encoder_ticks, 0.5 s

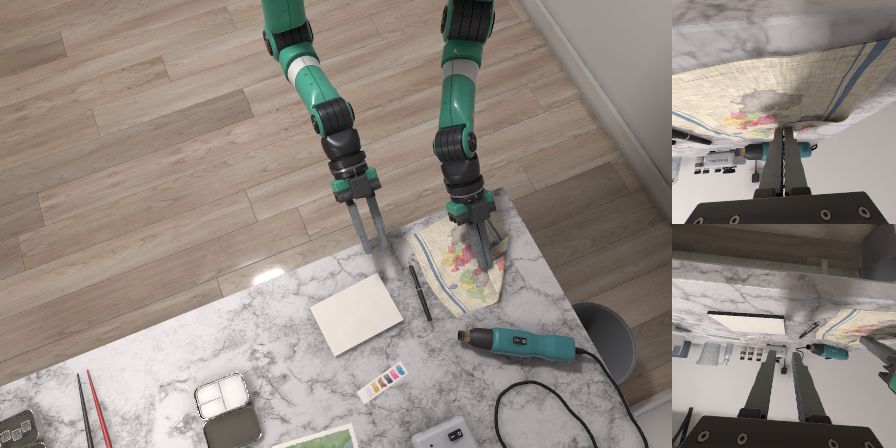R joints 0 -4 113 -1 -49 0, 454 -201 84, 86 -1 -50, 0 100 -1, 22. L joints -30 30 55 -36 -44 48, 549 -3 17, 79 2 -62, -2 100 0, 1. Torso joints 299. Base. Camera 691 -378 989, -31 13 -94, 38 92 0
2047,2000,3339,2040,1486,2050,22,1707,2393,2671,1636,1552,2596,1,299,0,0,2048

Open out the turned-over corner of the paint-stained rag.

2047,2000,3339,2040,1486,2050,22,1709,2378,2728,1647,1529,2570,2,299,0,0,2048
